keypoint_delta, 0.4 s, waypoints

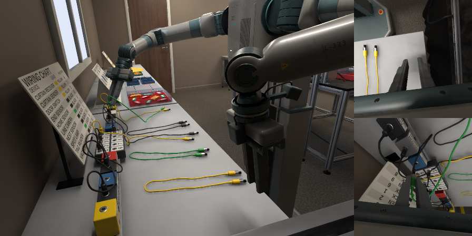R -324 279 961, -29 81 -51, 91 8 -40, 13. L 164 320 400, 16 99 5, 26 0 -96, 24. Base. Camera 447, -2 36 93, 100 6 0

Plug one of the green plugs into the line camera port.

R498578490493467464468462471 L500500500 B500500500
